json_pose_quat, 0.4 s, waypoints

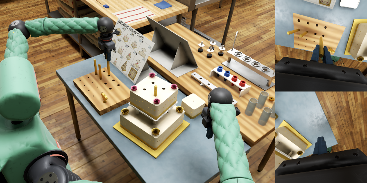R 697 -342 266, 0 0 -100, -26 -97 0, 0. L 650 402 259, 0 0 -100, 0 -100 0, 14. Base. Camera 16 -749 1151, 45 60 -66, 81 -59 1
{"right": {"position": [0.697, -0.342, 0.266], "rotation": [0.001, -0.991, 0.131, -0.001], "gripper": 0.000}, "left": {"position": [0.650, 0.402, 0.259], "rotation": [0.001, -1.000, 0.001, 0.000], "gripper": 0.014}, "base": [0.000, 0.000, 0.000]}

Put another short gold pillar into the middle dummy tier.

{"right": {"position": [0.697, -0.343, 0.265], "rotation": [0.002, -0.991, 0.131, -0.001]}, "left": {"position": [0.673, 0.272, 0.339], "rotation": [0.001, -1.000, 0.001, 0.001], "gripper": 0.000}, "base": [0.000, 0.000, 0.001]}
